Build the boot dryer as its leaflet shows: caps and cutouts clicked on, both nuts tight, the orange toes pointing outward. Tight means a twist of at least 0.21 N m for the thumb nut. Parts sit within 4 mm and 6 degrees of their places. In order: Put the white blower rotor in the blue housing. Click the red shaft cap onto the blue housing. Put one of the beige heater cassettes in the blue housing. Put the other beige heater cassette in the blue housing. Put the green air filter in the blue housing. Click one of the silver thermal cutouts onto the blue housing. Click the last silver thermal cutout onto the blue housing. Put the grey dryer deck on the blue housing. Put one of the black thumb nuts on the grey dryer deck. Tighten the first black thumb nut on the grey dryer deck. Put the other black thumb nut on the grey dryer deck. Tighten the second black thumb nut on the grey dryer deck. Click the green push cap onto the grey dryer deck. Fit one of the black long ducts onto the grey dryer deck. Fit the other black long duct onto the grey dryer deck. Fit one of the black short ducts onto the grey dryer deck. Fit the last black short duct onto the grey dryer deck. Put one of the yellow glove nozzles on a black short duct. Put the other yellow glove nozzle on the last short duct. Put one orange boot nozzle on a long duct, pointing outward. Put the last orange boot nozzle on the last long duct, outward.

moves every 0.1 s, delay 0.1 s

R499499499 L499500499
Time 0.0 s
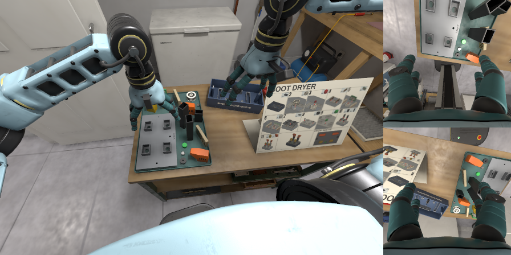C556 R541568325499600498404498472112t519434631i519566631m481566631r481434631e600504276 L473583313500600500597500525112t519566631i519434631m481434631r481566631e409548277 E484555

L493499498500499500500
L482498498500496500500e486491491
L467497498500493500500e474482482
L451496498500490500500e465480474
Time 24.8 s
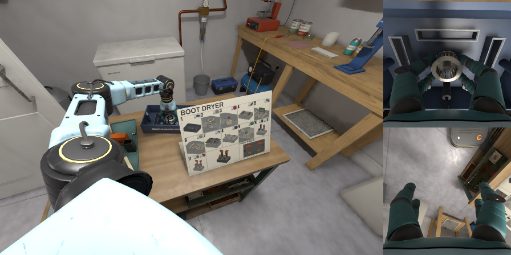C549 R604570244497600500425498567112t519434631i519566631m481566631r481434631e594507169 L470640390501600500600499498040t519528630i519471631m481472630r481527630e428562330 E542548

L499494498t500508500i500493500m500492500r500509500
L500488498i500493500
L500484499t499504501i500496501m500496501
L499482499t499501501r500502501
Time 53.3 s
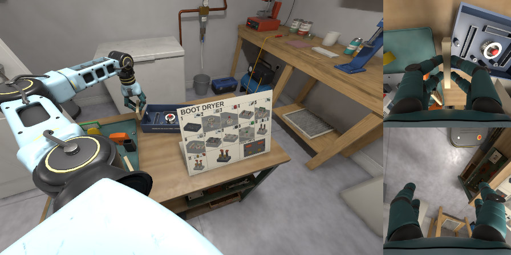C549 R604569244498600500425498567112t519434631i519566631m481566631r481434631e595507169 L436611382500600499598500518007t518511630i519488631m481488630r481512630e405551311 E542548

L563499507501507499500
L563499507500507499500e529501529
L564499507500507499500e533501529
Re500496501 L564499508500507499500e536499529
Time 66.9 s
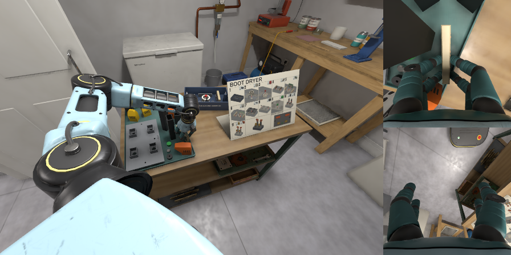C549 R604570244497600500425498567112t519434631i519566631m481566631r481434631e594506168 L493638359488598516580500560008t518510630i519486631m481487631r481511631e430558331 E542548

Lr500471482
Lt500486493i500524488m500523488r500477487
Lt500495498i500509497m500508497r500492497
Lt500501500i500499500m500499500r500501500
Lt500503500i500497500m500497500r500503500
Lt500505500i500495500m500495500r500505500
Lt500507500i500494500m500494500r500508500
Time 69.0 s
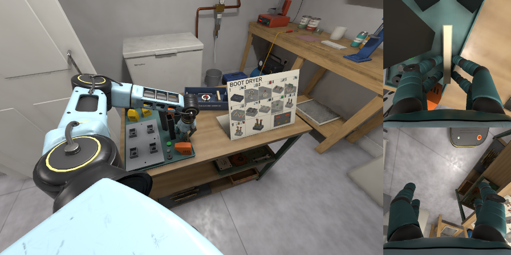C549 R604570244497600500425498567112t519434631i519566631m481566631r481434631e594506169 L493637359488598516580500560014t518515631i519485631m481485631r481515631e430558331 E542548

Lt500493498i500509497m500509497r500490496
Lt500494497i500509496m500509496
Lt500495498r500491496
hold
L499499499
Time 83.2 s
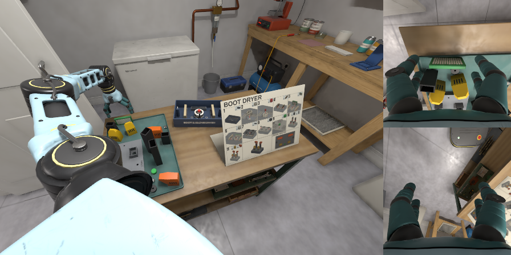C549 R604570244497600500425498567112t519434631i519566631m481566631r481434631e595506169 L402628391501600499597499524101t518559631i519441631m481441631r481559631e412554318 E542548

L502512501500501501500i500501500m500501500
L502517501
L502518500
L500517499
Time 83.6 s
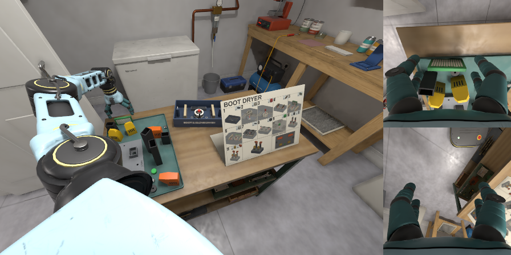C549 R604570244498600500425498567112t519434631i519566631m481566631r481434631e595506169 L402631392500600499597500523099t518558631i519442631m481442631r481558631e413555320 E542548

L500516498501500500500
L500511498
hold
hold
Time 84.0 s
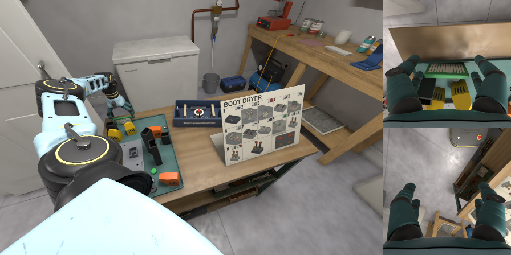C549 R604570244497600500425498567112t519434631i519566631m481566631r481434631e594506169 L402636392500600499597500523099t518558631i519442631m481442631r481558631e415556321 E542548

hold
L500499499
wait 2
Lt500496500i500505500m500505500r500496500
hold
Lt500496500i500505500m500505500r500496500
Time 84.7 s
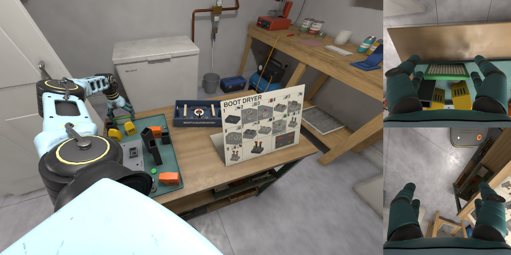C549 R604570244497600500425498567112t519434631i519566631m481566631r481434631e594506169 L402637392500600500597500523098t518557631i519443631m481443631r481557631e415556321 E542548

Lt500496500i500505500m500505500r500496500
Lt500498500i500501500m500501500r500499500
Lt500497500i500507501m500507501r500494501
Lt500494501i500511501m500511501r500489501
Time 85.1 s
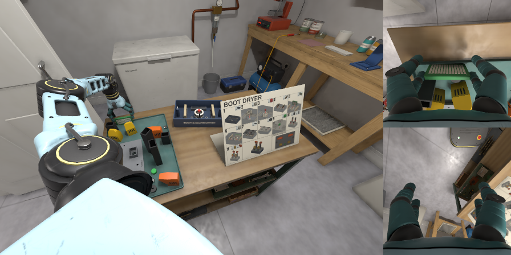C549 R604570244497600500425498567112t519434631i519566631m481566631r481434631e594506169 L402637392500600500597500523087t518552631i519448631m481448631r481553631e415556321 E542548

Li500511501m500512501
Lt500494500i500509500m500512500r500488500
Lt500503499i500494499m500501500r500498500
Lt500504499
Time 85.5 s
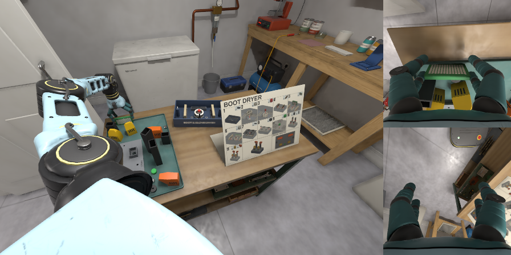C549 R604570244497600500425498567112t519434631i519566631m481566631r481434631e594506169 L402637392500600500597500523071t518546632i519459632m481450631r481551631e415556321 E542548

Lr500498500
Lr500497500
Li500498500
Lr500496500
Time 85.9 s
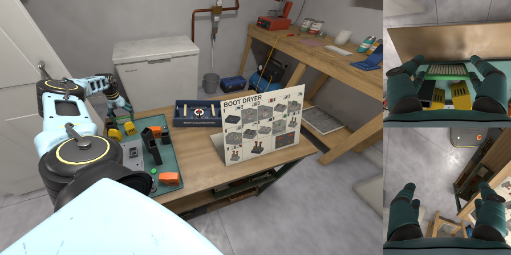C549 R604570244497600500425498567112t519434631i519566631m481566631r481434631e594506169 L402637392500600500597500523083t518550631i519451631m481448631r481552631e415556321 E542548

Lm500503500
Lr500496500
Lm500504500
L501499498r500496500
Lm500505501
Lr500495501
Lm500505501
hold
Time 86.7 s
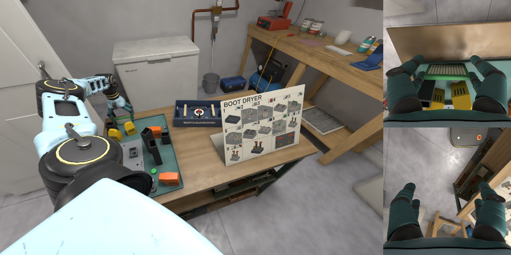C549 R604570244497600500425498567112t519434631i519566631m481566631r481434631e594506169 L403637391500600500597500523083t518550631i519450631m481448631r481551631e415556321 E542548

Lm500506501
hold
Lt500497500i500504500r500494501
Lt500493501i500510501m500511501r500488501
Lt500489500i500517500m500518500r500481500
Lt500501500i500498500m500503500r500497500
Lm500503500
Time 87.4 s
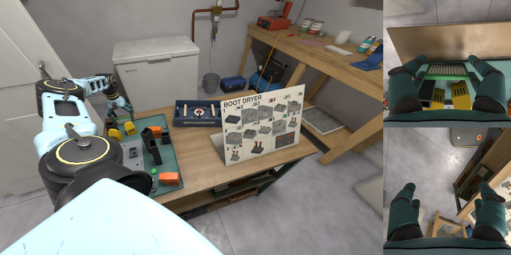C549 R604570244497600500425498567112t519434631i519566631m481566631r481434631e594506169 L403637391500600500597500523070t518544632i519458632m481449631r481551631e415556321 E542548

Lr500497500
Lm500505500
Lr500495501
Lm500506501r500494501
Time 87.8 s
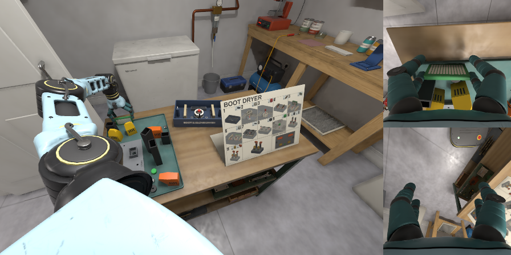C549 R604570244497600500425498567112t519434631i519566631m481566631r481434631e594506169 L403637391500600500597500523080t518548631i519452631m481449630r481552631e415556321 E542548

L500493499m500506501
L501484499m500507501r500493501
L501470498r500493501
L501457497m500508501r500492501
L503453498500496500500
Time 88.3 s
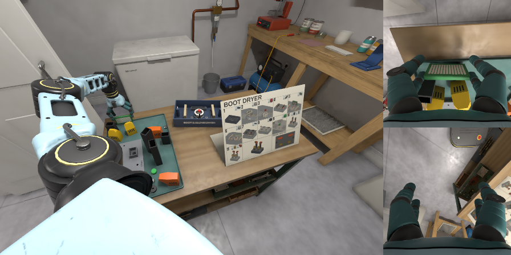C549 R604570244497600500425498567112t519434631i519566631m481566631r481434631e594506168 L403633391500600500597500523080t518548631i519451631m481449631r481551631e413555320 E542548

L507459499500489500500r500491501
L512470500500483500500m500509501
L516480501500478500500r500490501
L518486502500476499500m500510501
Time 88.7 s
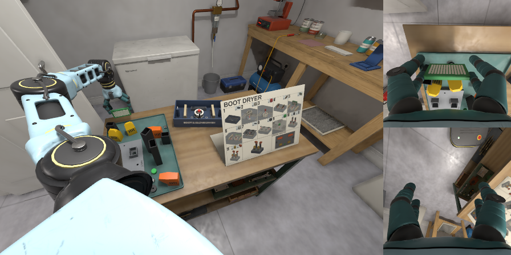C549 R604570244498600500425498567112t519434631i519566631m481566631r481434631e595506169 L405621392500600500595500531080t518548631i519451631m481449631r481551631e410552317 E542548

L519489502500474499500r500489501
L519490502500474499500m500511501
L519490501500474500500
L518490500500474500500m500512501r500488501
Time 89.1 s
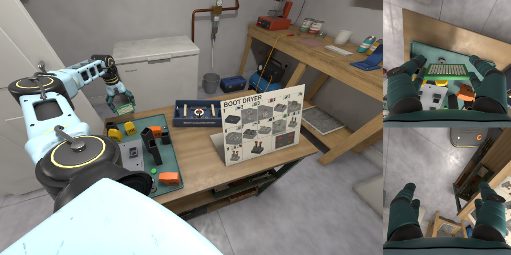C549 R604570244498600500425498567112t519434631i519566631m481566631r481434631e594506169 L410617393501600500583499556080t518548631i519451631m481449631r481551631e410552317 E542548

L518490500500474500500
L519490500500474499500
L519490500500474499500m500513501r500487500
L520490500500474499500
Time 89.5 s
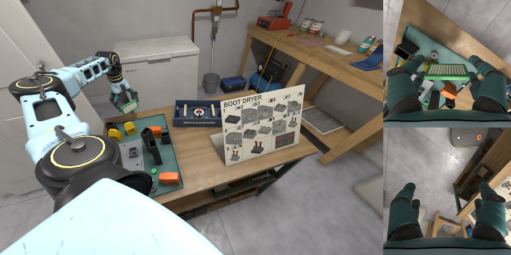C549 R604570244498600500425498567112t519434631i519566631m481566631r481434631e594506169 L416614393500600500564500577080t518548631i519451631m481449631r481551631e411551317 E542548

L519490500500474500500m500514501r500486500
L520491500500474500500
L521493501500474500500m500515501
L522496501500474500500r500485501
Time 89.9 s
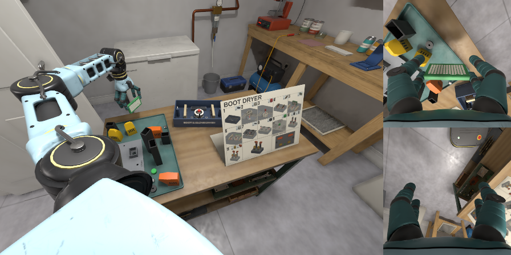C549 R604570244498600500425498567112t519434631i519566631m481566631r481434631e594506169 L422611394501600501540499592080t518548631i519451631m481449631r481550631e411551318 E542548

L522498501500474500500
L522498500500474499500m500516501
L522498500500474499500r500484501
L522498500500474499500m500517501
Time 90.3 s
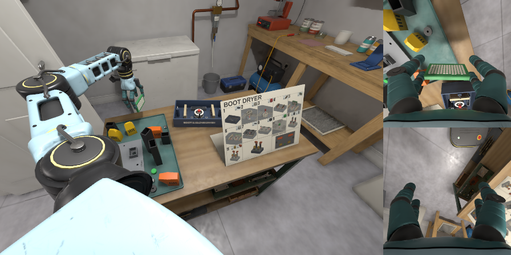C549 R604570244498600500425498567112t519434631i519566631m481566631r481434631e594506169 L429610395500600501513499599080t518548631i519451631m481449631r481550631e413552319 E542548

L522499500500475500500
L523499500500475500500m500517500r500483500
L523500501500474500500m500517500
L523499501500474500500m500518500r500482500
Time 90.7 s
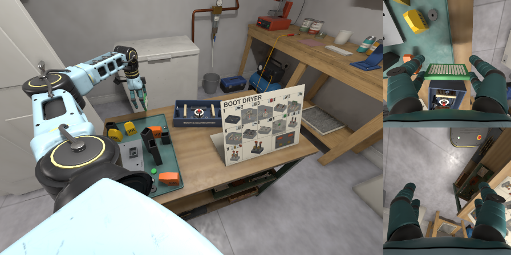C549 R604570244498600500425498567112t519434631i519566631m481566631r481434631e594506169 L436610395500600501485499599080t518548631i519451631m481450631r481551631e415552321 E542548

L523499501500474500500
L523499501500474500500r500481501
L523499501500474500500m500519500
L523499501500474500500
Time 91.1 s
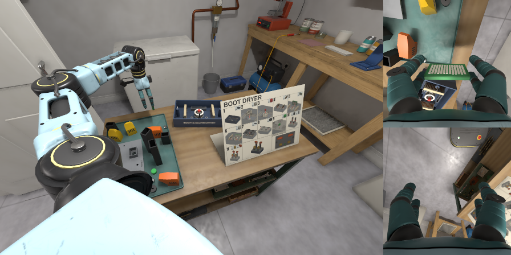C549 R604570244498600500425498567112t519434631i519566631m481566631r481434631e594506169 L443610396500600501457499591080t518548631i519451631m481450631r481550631e417553323 E542548

L522499500500474500500r500480500
L522499500500474499500m500520500
L521500499500474499500r500479500e508499507
L521500499500475500500e509498506
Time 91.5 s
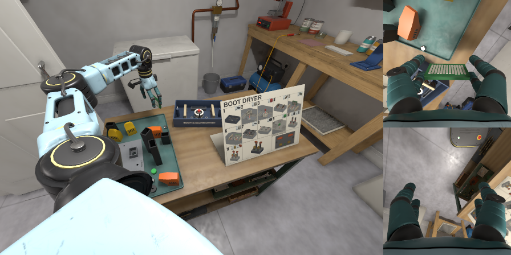C549 R604570244498600500425498567112t519434631i519566631m481566631r481434631e594506168 L450610397500600501434499575080t518548631i519451631m481450631r481550631e420554326 E542548

L521500499500475500500
L521501499500475500500m500521500r500478500
L521501499500474500500
L520500499501474500500
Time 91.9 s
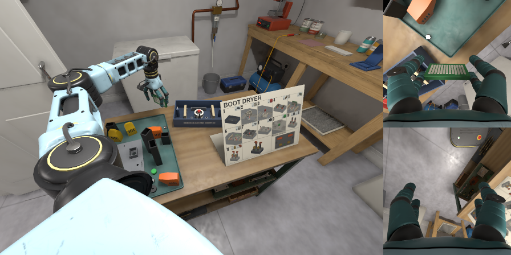C549 R604571244498600500425498567112t519434631i519566631m481566631r481434631e594506169 L456611397500600500416499554080t518548631i519451631m481450631r481550631e423554327 E542548

L520500499501474500500r500477500
L519500499501474500500m500522500
L519501499500474500500m500522499r500477499
L518500499500477500500m500523499r500476499
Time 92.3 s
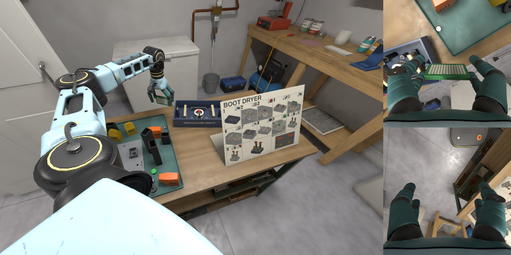C549 R604571244498600500425498567112t519434631i519566631m481566631r481434631e594506168 L462612398499600501404499528080t518548631i519451631m481450631r481550631e426555329 E542548

L515500499500482500500
L511499499500488499500
Lm500524499r500476499
hold
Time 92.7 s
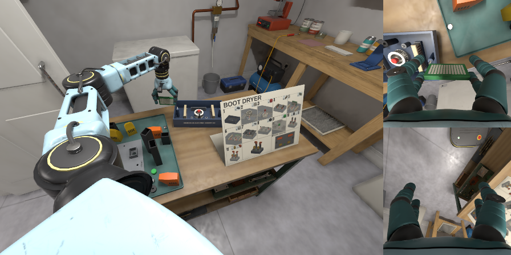C549 R604571244497600500425498567112t519434631i519566631m481566631r481434631e594506168 L467612398499600501400499506080t518548631i519451631m481450631r481550631e429555331 E542548

L500499499500499500500r500475499
Lm500525499
hold
Lr500474499
Lm500526499 B503498500
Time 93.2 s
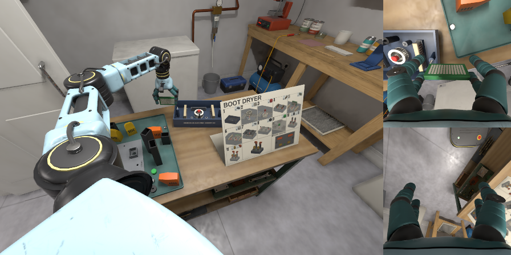C549 R604571244497600500425498567112t519434631i519566631m481566631r481434631e594506168 L468612398499600500400499504080t518548631i519451631m481450631r481550631e429556331 E542548

B512492500
B525484500
Lm500527499r500473499 B537476500
B546471500
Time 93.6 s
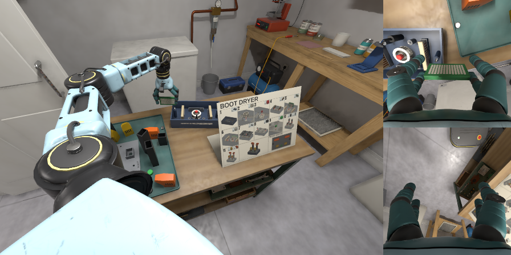C548 R605570244498600500425499567112t519434631i519566631m481566631r481434631e595507169 L469612398500600501400500504080t518548631i519451631m481450631r481550631e430556331 E542548

B550468500
B550468500
Lm500528499r500472499 B545471500
B537476500
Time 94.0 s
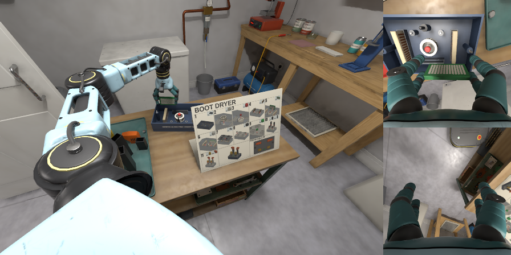C549 R604571244497600500425498567112t519434631i519566631m481566631r481434631e591506168 L467612398499600500400499504080t518548631i519451631m481450631r481550631e426555330 E542548

B525484500
Lm500529498r500472498 B512492500
Lr500471498
hold
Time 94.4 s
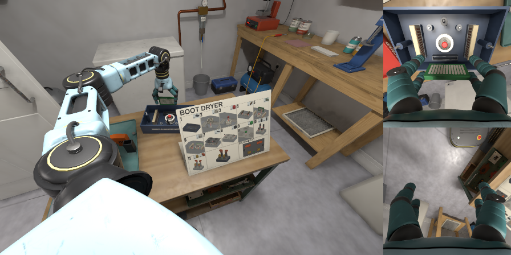C549 R603571244497600500425498566112t519434631i519566631m481566631r481434631e592507167 L467612397499600500400499504080t518548631i519451631m481450631r481550631e427555330 E542548

Lm500530498
hold
Lr500470498
hold
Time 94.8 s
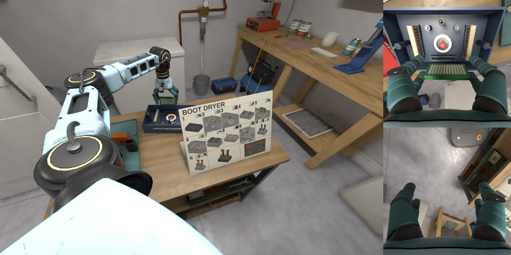C549 R604571244497600500425498567112t519434631i519566631m481566631r481434631e595506169 L468612398499600500400499504080t518548631i519451631m481450631r481550631e430556331 E542548

Lm500531498
hold
Lr500469498
hold
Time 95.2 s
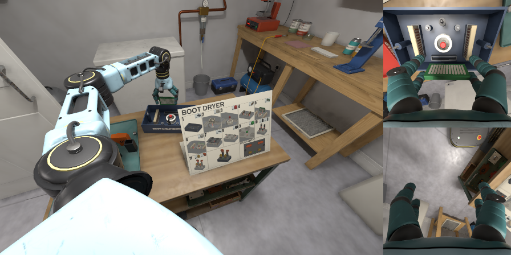C549 R604571244498600500425498567112t519434631i519566631m481566631r481434631e594507168 L468612398499600500400499504080t518548631i519451631m481450631r481550631e429555331 E542548

Lm500532498
hold
Lr500468498
hold
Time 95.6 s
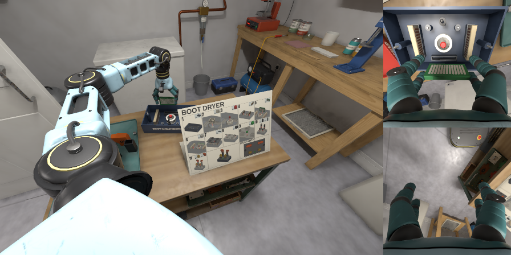C549 R604571244497600500425498567112t519434631i519566631m481566631r481434631e594506168 L468612398499600500400499504080t518548631i519451631m481450631r481550631e429556331 E542548

L501501500m500533498
L503506502m500533497r500468497
L506514506499499499500r500467497
L507523508m500534497
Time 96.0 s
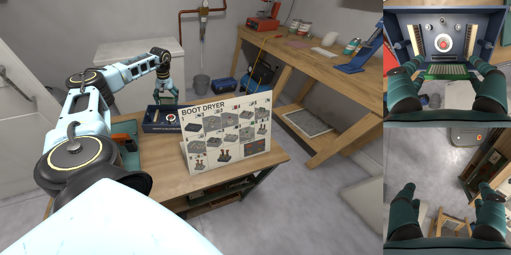C549 R604571244497600500425498567112t519434631i519566631m481566631r481434631e594507169 L468613398499600500400499504080t518548631i519451631m481450631r481550631e430556331 E542548

L506531509499498499500
L504537507
L502536503r500466497
L501530500
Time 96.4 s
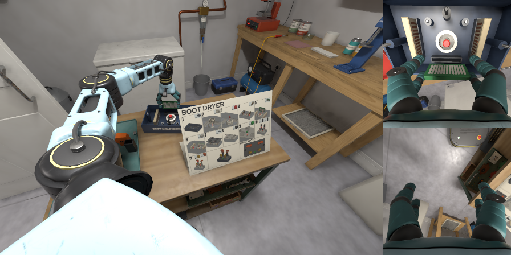C549 R604571244498600500425498567112t519434631i519566631m481566631r481434631e594506168 L470621401500600499400500502080t518548631i519451631m481450631r481550631e435559333 E542548

L500520498m500535497
L500511498
Lr500465497
hold
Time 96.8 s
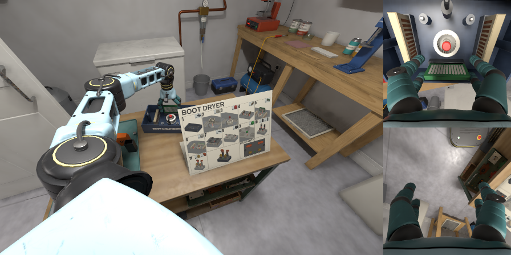C549 R604571244497600500425498567112t519434631i519566631m481566631r481434631e594507168 L470630401500600499400500502080t518548631i519451631m481450631r481550631e437561333 E542548

Lm500536497
hold
Lr500464496
L500499499m500536496
L501500500
Lm500537496
L501501500r500463496
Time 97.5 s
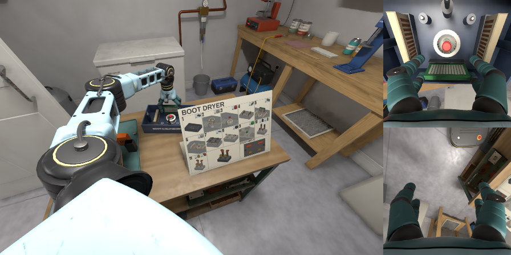C549 R604571244497600500425498567112t519434631i519566631m481566631r481434631e594506168 L470630401501600499400501502080t518548631i519451631m481450631r481550631e437561333 E542548

L501501500
hold
hold
Lm500538496
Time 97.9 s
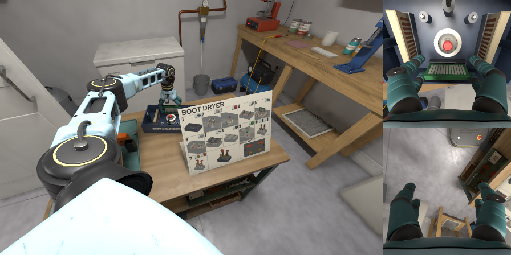C549 R604571244497600500425498567112t519434631i519566631m481566631r481434631e594506168 L471631402501600499400501502080t518548631i519451631m481450631r481550631e438562334 E542548

Lr500462496
hold
Lr500462496
Lr500461495
L499500498m500539495
L499501498
L499502498
L499502498
L500503499
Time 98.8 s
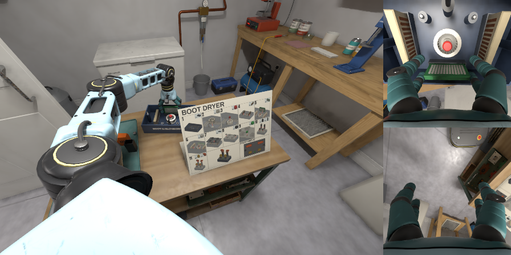C549 R604571244497600500425498567112t519434631i519566631m481566631r481434631e594506168 L470631402501600499400501502080t518548631i519451631m481450631r481550631e438562334 E542548

L500503499m500540495r500460495
L500503499
L500502498
hold
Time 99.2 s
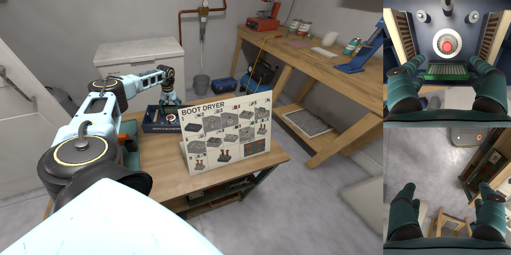C549 R604571244497600500425498567112t519434631i519566631m481566631r481434631e594506168 L470633402501600499400501502080t518548631i519451631m481450631r481550631e438562334 E542548

hold
hold
L500502499m500541495
L501504499r500459495
L501506499
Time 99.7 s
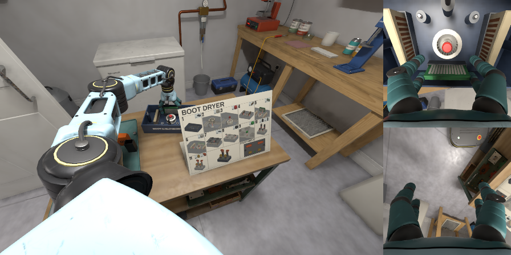C549 R604571244497600500425498567112t519434631i519566631m481566631r481434631e594506168 L470633402500600499400500502080t518548631i519451631m481450631r481550631e438563334 E542548

L501506499
L500506499m500541494r500459494
L500505499
hold
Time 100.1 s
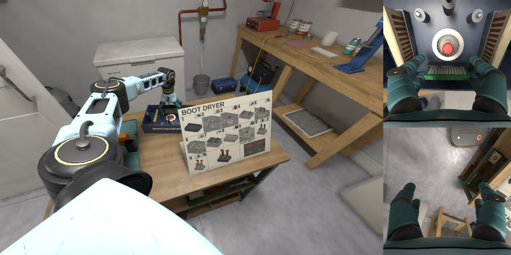C549 R604571244497600500425498567112t519434631i519566631m481566631r481434631e594506168 L471636402501600499400501502080t518548631i519451631m481450631r481550631e439563334 E542548

Lr500458494
hold
Lm500542494
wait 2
Lt500509500i500492500m500534500r500465500
Lm500533500r500466500
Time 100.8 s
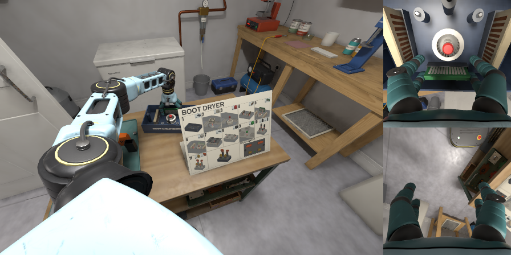C549 R604571244497600500425498567112t519434631i519566631m481566631r481434631e594507169 L471636402500600499400501502081t518548631i519451631m481451631r481550631e439564334 E542548

Lm500531501r500468501
Lm500530501r500468501
L499502499m500528501r500470501
Lm500527501r500471501
L499497499m500526500r500472500
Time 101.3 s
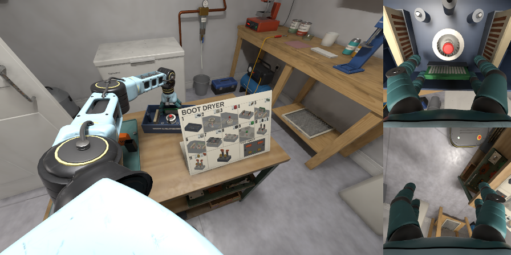C549 R604571244497600500425498567112t519434631i519566631m481566631r481434631e594507169 L471635402501600500400501502097t518557631i519444631m481450633r481551633e439564334 E542548

L498489499m500524500r500473500
L498475499m500523500r500475500
L499458498m500521500r500476500
L499456497m500520500r500477500
